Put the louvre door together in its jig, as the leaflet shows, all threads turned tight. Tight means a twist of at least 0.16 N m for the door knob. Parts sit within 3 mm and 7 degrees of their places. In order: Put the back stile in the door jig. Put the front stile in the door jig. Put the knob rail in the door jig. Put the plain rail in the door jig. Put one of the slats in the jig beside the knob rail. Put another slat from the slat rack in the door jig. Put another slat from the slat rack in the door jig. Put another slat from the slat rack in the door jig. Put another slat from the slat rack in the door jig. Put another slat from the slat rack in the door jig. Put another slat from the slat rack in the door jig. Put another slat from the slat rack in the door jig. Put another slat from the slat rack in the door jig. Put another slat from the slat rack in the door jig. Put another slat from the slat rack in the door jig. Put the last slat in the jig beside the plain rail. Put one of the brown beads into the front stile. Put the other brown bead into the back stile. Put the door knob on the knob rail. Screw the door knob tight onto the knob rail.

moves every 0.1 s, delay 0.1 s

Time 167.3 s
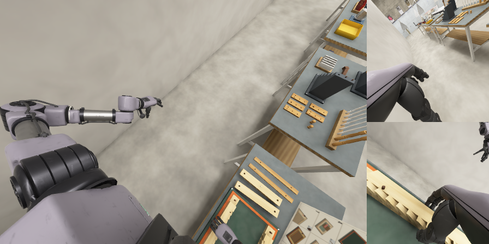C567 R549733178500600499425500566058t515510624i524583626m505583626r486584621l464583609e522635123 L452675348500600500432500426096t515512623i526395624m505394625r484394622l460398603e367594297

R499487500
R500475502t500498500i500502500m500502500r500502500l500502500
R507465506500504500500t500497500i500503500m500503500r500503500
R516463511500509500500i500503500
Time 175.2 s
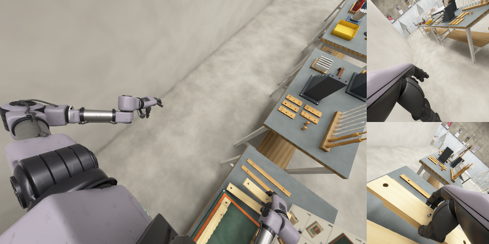C566 R625714217501600500567500574043t515519624i523577625m505577625r487577622l467571609e546646156 L455672348500600500433500426096t515512623i526395624m505394625r484394622l460398603e371591297

R461499467t503534490
R461500466500500500500t503533490i499481496r500495499
R462501466t503532490m500489497
R463502468500500500500i499482496
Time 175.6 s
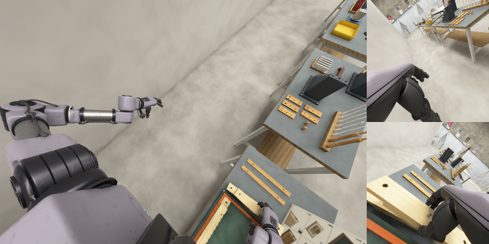C566 R608714203502600499567500574044t514518624i523577625m505577625r487577622l467571609e534641137 L455672348500600500433500426096t515512623i526395624m505394625r484394622l460398603e371591297

R467510472t503533490
R474520478t504535489i498480496m500488497
R486524488500500500500t504537488i498480495r500494499
R495522495
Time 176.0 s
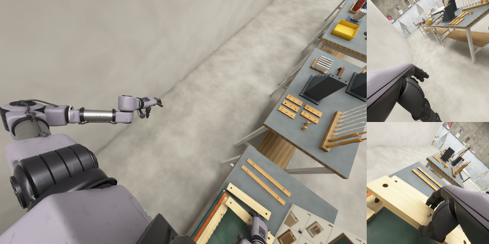C566 R595720192502600499567500575044t515518624i523577626m505577625r487577622l467571609e524636127 L455672348500600500433500426096t515512623i526395624m505394625r484394622l460398603e371591297

R500512501t503536488
hold
hold
hold
